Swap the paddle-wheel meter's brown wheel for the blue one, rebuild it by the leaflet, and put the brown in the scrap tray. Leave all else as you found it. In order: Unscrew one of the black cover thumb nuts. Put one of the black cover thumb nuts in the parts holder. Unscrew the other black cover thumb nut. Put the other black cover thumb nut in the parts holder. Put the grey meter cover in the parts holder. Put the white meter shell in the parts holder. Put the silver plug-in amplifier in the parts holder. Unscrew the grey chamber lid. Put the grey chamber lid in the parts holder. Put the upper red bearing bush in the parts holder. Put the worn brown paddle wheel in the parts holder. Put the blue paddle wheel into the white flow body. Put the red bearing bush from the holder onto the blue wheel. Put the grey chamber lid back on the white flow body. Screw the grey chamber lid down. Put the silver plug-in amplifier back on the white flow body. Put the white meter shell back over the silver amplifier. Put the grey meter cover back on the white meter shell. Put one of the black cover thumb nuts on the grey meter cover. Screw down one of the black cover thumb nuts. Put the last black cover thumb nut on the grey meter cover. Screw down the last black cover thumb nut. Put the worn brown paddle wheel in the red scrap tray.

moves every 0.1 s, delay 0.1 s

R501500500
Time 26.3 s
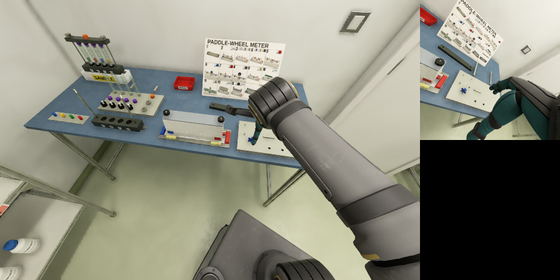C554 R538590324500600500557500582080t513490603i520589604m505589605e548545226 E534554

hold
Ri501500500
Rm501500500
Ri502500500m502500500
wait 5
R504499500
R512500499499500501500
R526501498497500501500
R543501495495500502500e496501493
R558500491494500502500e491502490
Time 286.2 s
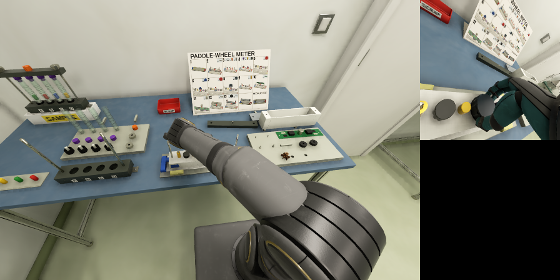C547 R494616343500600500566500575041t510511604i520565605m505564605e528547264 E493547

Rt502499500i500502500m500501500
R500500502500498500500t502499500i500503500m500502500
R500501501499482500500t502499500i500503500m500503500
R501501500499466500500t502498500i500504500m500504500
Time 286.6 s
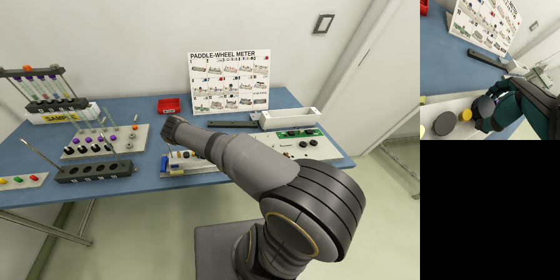C547 R494616343500600500568500573046t510508604i520567605m505566605e528547265 E493547

R501500500499450500500
R501499500500439500500
R501498501501435500500
R501498501501435501500t501500500m500501500
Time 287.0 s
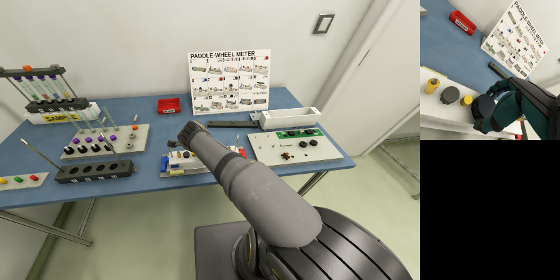C547 R494616343500600499511501599050t511507604i520570605m505569605e530549250 E493547

R501499502501437501500t501501500
R501499502500439501500
R501500502500441500500
R501500501500445500500
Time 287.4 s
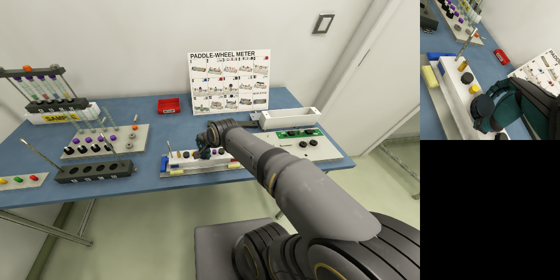C547 R494616343500600500442500582050t512508604i520570605m505570605e541548254 E493547

R500501501500455500500t501505500i500494500m500495500
R500500501500469501500
R500500501500484501500t501505500
R501500500500496500500t500501500i499500500m501500500
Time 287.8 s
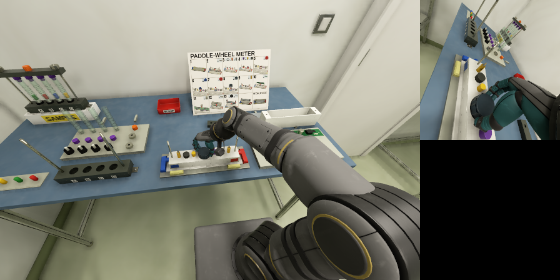C547 R494616343500600500414500550043t513510604i520567605m505566605e541547261 E493547

R501500500500510500500t500508500i499497500m500498500
R501500500500526500500t500516498i499493499m500494499
R501500500500541500500t501520497i499490499m500491498
R500500500500551500500i499490499
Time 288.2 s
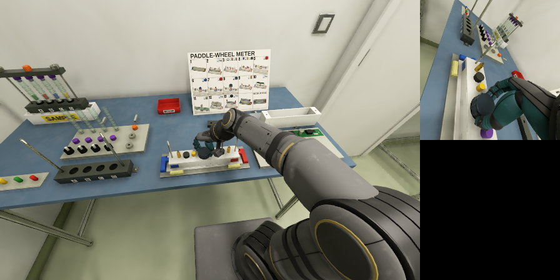C547 R495616343500600500433500574040t512513604i520566605m505565605e542548257 E493547

R500500501500557500500t502519496i499488498m500490497
R500500501500559500500
R500500501500561500500m499491498
R500500501500564499500t504520496
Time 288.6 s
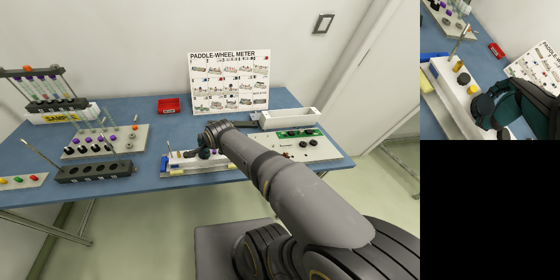C547 R495616343500600499486501599040t511512604i520565605m505564605e534549250 E493547

R500500501500566499500
R500500502501563499500
R500499502501556500500
R500499502501541500500
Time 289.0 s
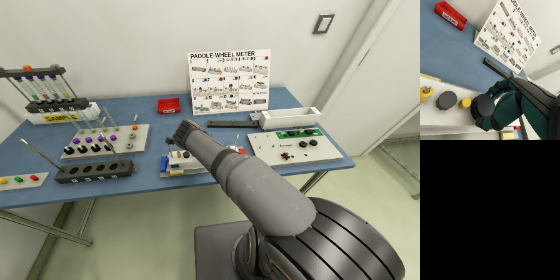C547 R495616343500600500562500579040t510512604i520565605m504564605e527548260 E493547

R500499502501526500500
hold
R500499502500505500500t507521496i499491499
hold
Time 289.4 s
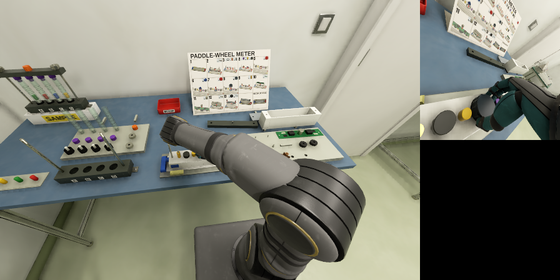C547 R494616343500600501574500568040t509512604i520565605m504564605e529547268 E493547

hold
hold
R500500501
hold
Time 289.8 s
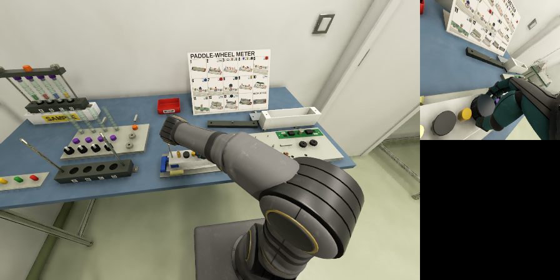C547 R494616343500600501574500567040t510512604i520565605m504564605e529547268 E493547

hold
hold
Rt507520496m500493498
R500500503t503510499i499495499m500496499
R500500503499499500500t499500500i500501500m500500501
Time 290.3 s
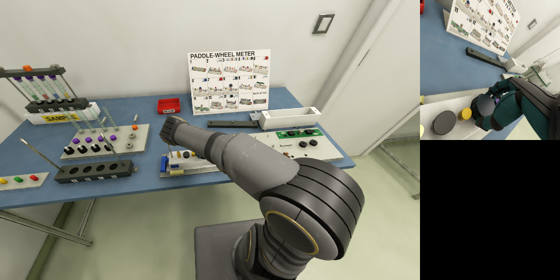C547 R494616343500600501574500567040t511512604i520565605m504564605e529547268 E493547

R500500503499497500500t500499500m500501500
R500500502499493500500t500499500i500502500m500502500
R500500501499481500500t501499500i500503500m500502499
R501500501499466500500t501498500i500504500m500503500
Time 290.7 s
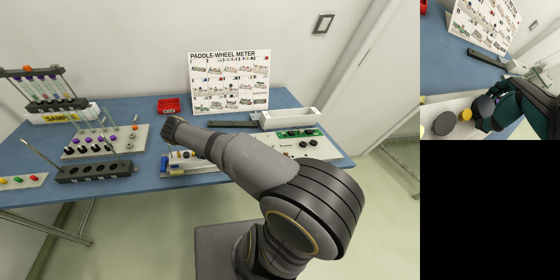C547 R494616343500600500568500573045t510509604i520567605m504566605e528547265 E493547

R501500501500450500500t501497500m500504500
R501499501500439500500t501497500m500503500
R501498501501435501500
R501498501501435501500t501500500m501501500
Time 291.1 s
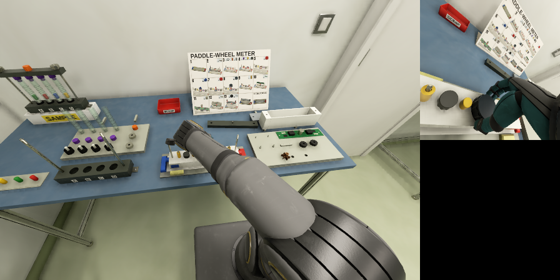C547 R494616343501600499511501599051t511506604i520570605m504570605e530549250 E493547

R501499501501437501500t501501500
R501500501500439500500t501502500
R501500501500441500500
R501500501500445500500
